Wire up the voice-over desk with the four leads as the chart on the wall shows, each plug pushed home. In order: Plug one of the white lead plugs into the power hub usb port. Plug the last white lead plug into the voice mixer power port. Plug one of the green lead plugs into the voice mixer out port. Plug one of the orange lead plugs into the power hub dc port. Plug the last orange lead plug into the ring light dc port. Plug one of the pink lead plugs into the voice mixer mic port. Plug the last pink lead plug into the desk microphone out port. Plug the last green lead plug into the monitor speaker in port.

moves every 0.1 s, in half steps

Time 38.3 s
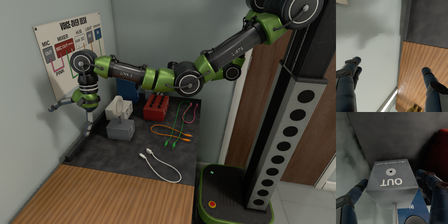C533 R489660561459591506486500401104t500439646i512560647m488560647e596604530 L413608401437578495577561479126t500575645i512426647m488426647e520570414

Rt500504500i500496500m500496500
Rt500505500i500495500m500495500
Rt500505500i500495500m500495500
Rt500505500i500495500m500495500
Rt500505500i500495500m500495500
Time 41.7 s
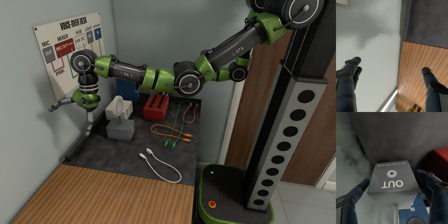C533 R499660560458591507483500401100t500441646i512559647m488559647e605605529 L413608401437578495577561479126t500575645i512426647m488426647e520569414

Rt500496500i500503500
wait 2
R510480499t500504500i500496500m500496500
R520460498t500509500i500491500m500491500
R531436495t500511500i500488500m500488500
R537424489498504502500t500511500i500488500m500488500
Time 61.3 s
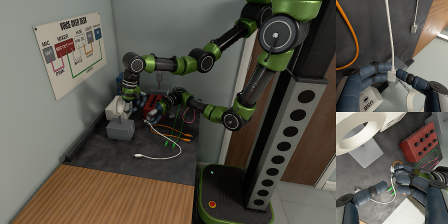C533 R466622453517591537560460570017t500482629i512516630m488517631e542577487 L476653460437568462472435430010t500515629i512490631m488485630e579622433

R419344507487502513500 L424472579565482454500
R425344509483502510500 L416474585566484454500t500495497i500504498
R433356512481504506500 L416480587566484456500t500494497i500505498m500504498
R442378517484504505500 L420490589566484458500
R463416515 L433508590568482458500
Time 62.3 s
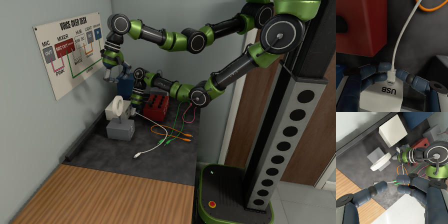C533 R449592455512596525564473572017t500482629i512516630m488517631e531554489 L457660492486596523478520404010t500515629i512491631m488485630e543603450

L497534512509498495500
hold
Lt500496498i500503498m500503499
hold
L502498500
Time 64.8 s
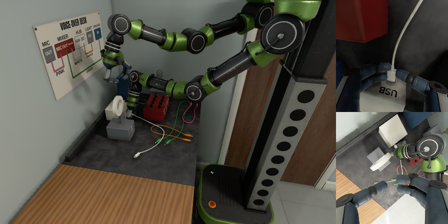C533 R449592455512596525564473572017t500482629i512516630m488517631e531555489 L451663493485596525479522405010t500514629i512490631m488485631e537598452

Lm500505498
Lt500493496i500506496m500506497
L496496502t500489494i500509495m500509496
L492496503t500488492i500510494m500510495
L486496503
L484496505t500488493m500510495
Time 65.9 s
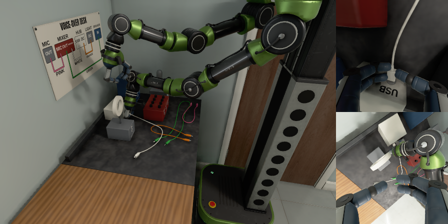C533 R450592455512596525564473572017t500482629i512516630m488517631e531554489 L447663493486596525480522405008t500513628i512490630m488485630e533593454

L479496508
L479494508
L479494508
hold
hold
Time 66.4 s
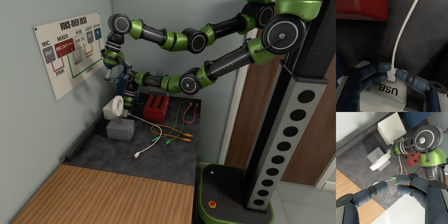C533 R450591455512596525564473572017t500482629i512516630m488517631e531554489 L445663494486596525479521405008t500513628i512491630m488485630e530590455

hold
hold
hold
hold
hold
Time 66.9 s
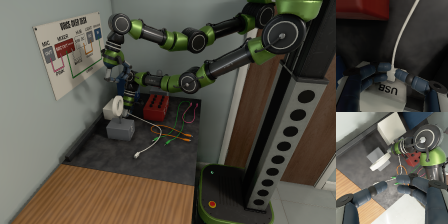C533 R450591456512596525564474572017t500482629i512516630m488517631e531554489 L445663495486596525479521405008t500513628i512491630m488485630e530589456

hold
hold
hold
L494496497t500491495i500509496m500509497
L502496496t500492496i500508496m500508497
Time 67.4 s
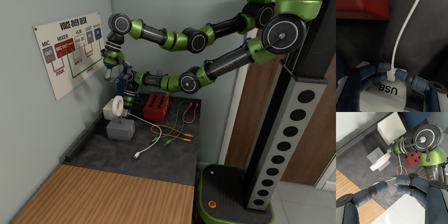C533 R450591456512596525564474572017t500482629i512516630m488517631e531554489 L445663495486596525479521405008t500513628i512490630m488485630e530589456

L506496497t500493497i500507497m500507498
L506496497t500494497
L506496497i500506497m500506497
Lt500494497m500506497
Lt500498498i500502498m500503498
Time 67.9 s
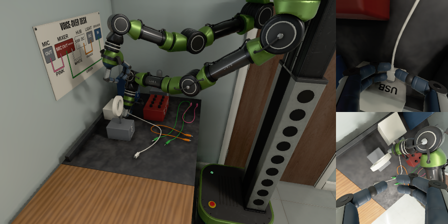C533 R449592456512596525564473572017t500482629i512516630m488517631e531555489 L445663495485596525479522405009t500513628i512490631m488484631e532592455

Lt500504500i500495499m500498499
Lt500508501i500490500m500495500
L504498496t500509502i500489500m500495500
Lt500506501m500496500
Li500496500m500498500
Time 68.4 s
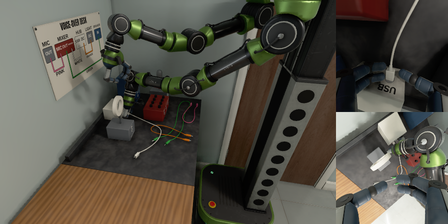C533 R449592455512596525564473572017t500482629i512516630m488517631e531555489 L445663494485596525479522405026t500522629i512479631m488479631e532592455

Li500499500
hold
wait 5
L504496498
hold
hold
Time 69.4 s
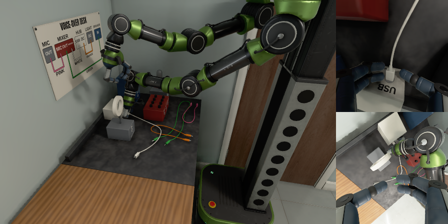C533 R449592456512596525564473572017t500482629i512516630m488517631e531555489 L446663494485596525479522405027t500523629i512478631m488478630e532592454

L504498500
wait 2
L506486499
L511472495
L517450492t500499500i500501500m500501500
L523434486498498502500
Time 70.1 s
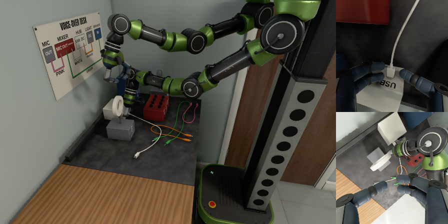C533 R449592456512596525564473572017t500482629i512516630m488517631e531555489 L447658493485596525479522405027t500522629i512479631m488479630e534594454

L543430470493482511500
R503500506502498500500t500499500i500501500 L565436450490466519500
R499506530508490501500 L580448421490456521500
R496514562516482499500t500499500i500502500m500501500 L582456395492458519500
R493524596524470500500 L572464370503468510500
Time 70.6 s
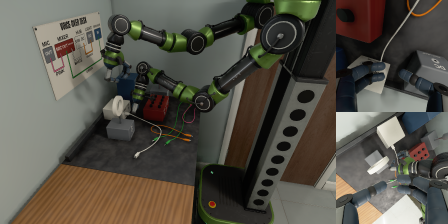C533 R449593461510595530560470574018t500482629i512517630m488517631e531556490 L458647480470594516498516401025t500522629i512479631m488479630e547607447

R493532622532460499500t500499500m500502500 L558472353512476505500
R494538632536450499500m500501500 L543484341520478500500t500499500i500501500m500501500
R496540634538444497500t500498500i500501500m500501500 L529496336524476498500
R498540628538438497500t500499500m500501500 L519510333526470498500
R501542621537436495500t500499500i500502500 L511520332524462500500
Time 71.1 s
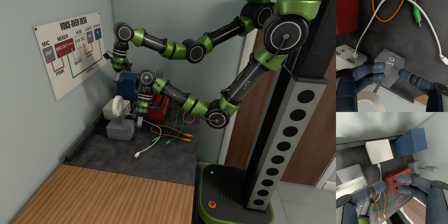C533 R447600486496585553532451581021t500480629i512519630m488519631e533568498 L464646449467591524514530406024t500521629i512480631m488480630e558617431

R504544611537432495500t500499500m500501500 L507534336522454500500
R505546599535430495500m500501500 L506544342518450500500
R508546587535426495500t500499500m500501500 L507548358516452499500
R513546576533424495500 L509546380512458499500
R518548562533424495500 L507530420508470499500
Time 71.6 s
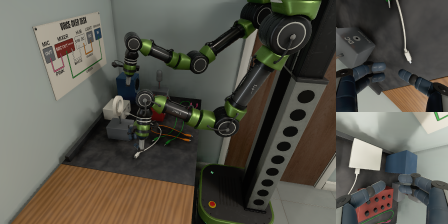C533 R448609504470572563492433573024t500479630i512520630m488520631e540585505 L464654421460589523541540418024t500521629i512480631m488480630e563619420

R521548552533424495500 L506516456
R528548543533424493500
R533548535533424493500
R542548526533424493500
R548548520533424491500
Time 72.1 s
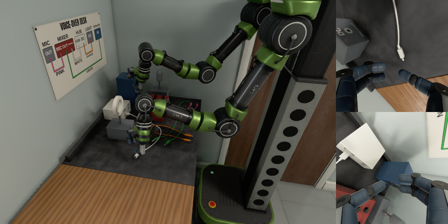C533 R453618511442561554457421544024t500479630i512520630m488520631e553601510 L465656417459589522546541421024t500521629i512480631m488480630e564620419

R559546517535424491500
R565546516537424489500
R575544515539426488500
R581544515541428486500
R589542516542430484500
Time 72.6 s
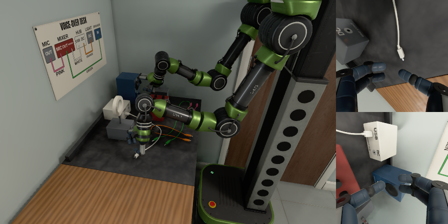C533 R465627513424555534440420497024t500479630i512520630m488520631e572614515 L465655417459589522546541421024t500521629i512480631m488480630e564620419

R595540519544432482500
R600536521546434478500
R606534526548436476500
R610534532549438472500
R613532536549440470500
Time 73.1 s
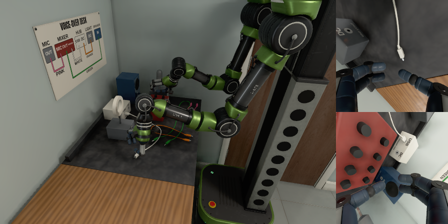C533 R485634517422560517441438448024t500479630i512520630m488520631e592622521 L465655417459589522546541421024t500521629i512480631m488480630e563620419

R613530540549442466500
R613528540547444464500
R611526538548446460500
R607524534544446456500
R602524527543446452500
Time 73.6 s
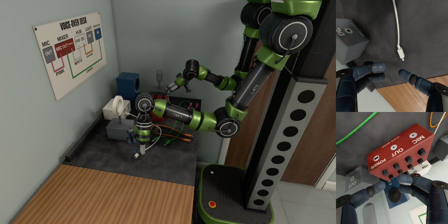C533 R506640523434575510457474414024t500479630i512520630m488520631e611625527 L465655417459589522546541421024t500521629i512480631m488480630e563620419

R596526523537446447500
R583524516531450451500
R568522508524458456500
R544514502515470469500
hold
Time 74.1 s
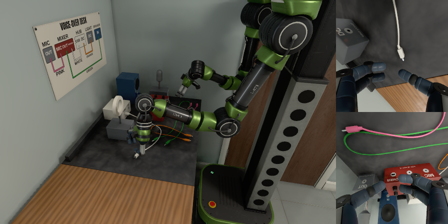C533 R520644525456589508480499402024t500479630i512520630m488520631e618624529 L465655418459589522546541421024t500521629i512480631m488480630e563620419

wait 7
R500500500
hold
hold
hold
hold
R502492500e498492500 L502490500e498492500
R502478500e498480500 L502478500e498478500
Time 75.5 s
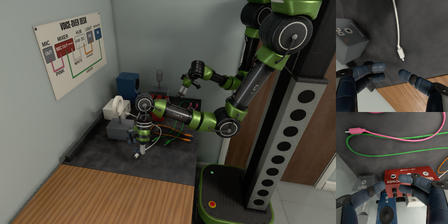C533 R521645525457590508482500402024t500479630i512520630m488520631e618624529 L465655417459589522546541421024t500521629i512480631m488480630e563619419

R502460500e498462500 L500460500e498462500
R502444500e496450500 L502442500e498450500
R502432500e494444497 L502430500e496442500
R502432500e496442498 L502432500e496440500
R502434500e496442498 L502434500e496440500
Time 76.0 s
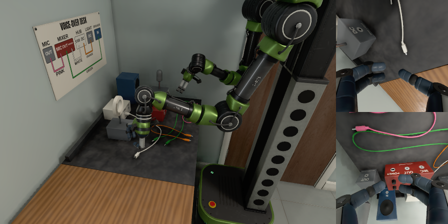C533 R521635525457590508482500402024t500479630i512520630m488520631e618616529 L465645417459589522545541421024t500521629i512480631m488480630e563611419

R502438500e498442500 L502438500e498442500
R502440500e498442500 L502440500e498442500
R502440500e498442500 L502440500e498442500
R502442500e498442500 L502440500e498442500
R502444500e500442500 L502444500e500442500
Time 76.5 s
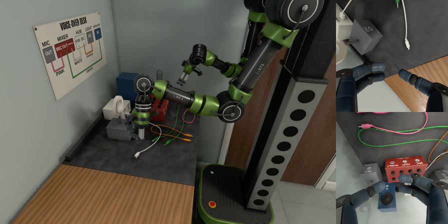C533 R521623525457590508482500402024t500479630i512520630m488520631e618604529 L465634417459589522546541421024t500521629i512480631m488480630e563599419

R502444500e500442500 L502444500e500442500
R502450500e502442500 L502450500e502442500
R502460500e504448500 L502460500e502450500
hold
hold
